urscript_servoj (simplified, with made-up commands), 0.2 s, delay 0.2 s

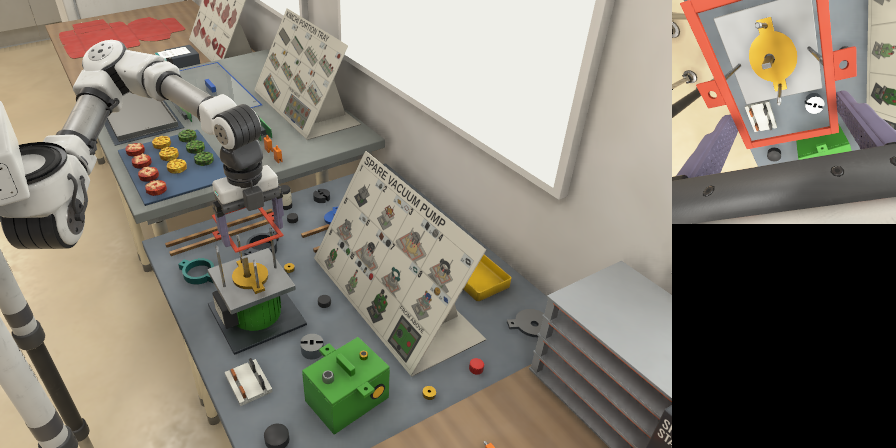R joints -60 109 80 132 70 85 17, 575 -57 260, 0 0 -100, 100 0 0, 99. Torso joints 683. Base. Camera 304 -945 953, 36 71 -60, 88 -48 -3
servoj([-1.0494, 1.8937, 1.3978, 2.3091, 1.2167, 1.4773, 0.2989])
rq_move(25)
set_torso([0.683])
set_base([0.000, 0.000, 0.0000])

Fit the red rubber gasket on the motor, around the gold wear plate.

servoj([-1.0512, 1.8953, 1.3928, 2.3107, 1.2128, 1.4793, 0.2981])
rq_move(38)
set_base([-0.010, 0.000, 0.0000])
